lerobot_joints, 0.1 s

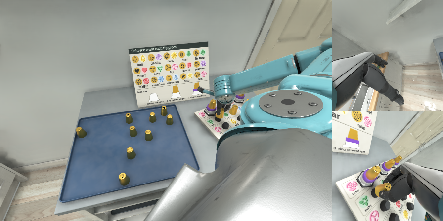R joints 73 110 -108 122 39 -73 129, 201 -607 899, -1 0 -100, -11 -99 0, 22, tips 15 26 124, 21 63 126, 4 62 125. L joints 124 26 -53 64 67 -115 31, 520 226 1426, 0 0 -100, -100 0 0, 96, tips 15 12 123, 21 -106 124, 4 -106 125. Torso joints 346. Base. Head -52 46. Camera 105 -63 1403, 43 -55 -72, -79 -62 0
{"right_j1.pos": 73.5, "right_j2.pos": 109.7, "right_j3.pos": -108.0, "right_j4.pos": 121.5, "right_j5.pos": 38.6, "right_j6.pos": -73.3, "right_j7.pos": 128.7, "right_grip.pos": 23, "right_thumb_x.pos": 15.4, "right_thumb_y.pos": 25.9, "right_thumb_z.pos": 124.4, "right_index_x.pos": 21.2, "right_index_y.pos": 63.0, "right_index_z.pos": 125.6, "right_middle_x.pos": 3.9, "right_middle_y.pos": 62.4, "right_middle_z.pos": 125.4, "left_j1.pos": 123.9, "left_j2.pos": 25.5, "left_j3.pos": -53.3, "left_j4.pos": 64.2, "left_j5.pos": 66.8, "left_j6.pos": -115.4, "left_j7.pos": 30.8, "left_grip.pos": 100, "left_thumb_x.pos": 15.2, "left_thumb_y.pos": 12.0, "left_thumb_z.pos": 123.1, "left_index_x.pos": 21.2, "left_index_y.pos": -105.7, "left_index_z.pos": 124.2, "left_middle_x.pos": 4.1, "left_middle_y.pos": -106.2, "left_middle_z.pos": 125.3, "t1.pos": 346.2, "forward.pos": 0.0, "left.pos": 0.0, "turn_left.pos": 0.0, "pan.pos": -52.0, "tilt.pos": 46.0}

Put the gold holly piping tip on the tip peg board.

{"right_j1.pos": 72.7, "right_j2.pos": 107.5, "right_j3.pos": -110.2, "right_j4.pos": 119.9, "right_j5.pos": 37.0, "right_j6.pos": -71.7, "right_j7.pos": 131.5, "right_grip.pos": 7, "right_thumb_x.pos": 15.5, "right_thumb_y.pos": 35.0, "right_thumb_z.pos": 122.7, "right_index_x.pos": 20.7, "right_index_y.pos": 57.5, "right_index_z.pos": 123.8, "right_middle_x.pos": 4.2, "right_middle_y.pos": 58.2, "right_middle_z.pos": 123.8, "left_j1.pos": 123.9, "left_j2.pos": 25.6, "left_j3.pos": -53.3, "left_j4.pos": 64.2, "left_j5.pos": 66.8, "left_j6.pos": -115.4, "left_j7.pos": 30.8, "left_grip.pos": 100, "left_thumb_x.pos": 15.2, "left_thumb_y.pos": 12.0, "left_thumb_z.pos": 123.1, "left_index_x.pos": 21.2, "left_index_y.pos": -105.7, "left_index_z.pos": 124.2, "left_middle_x.pos": 4.1, "left_middle_y.pos": -106.2, "left_middle_z.pos": 125.3, "t1.pos": 346.2, "forward.pos": 0.0, "left.pos": 0.0, "turn_left.pos": 0.0, "pan.pos": -52.0, "tilt.pos": 46.0}
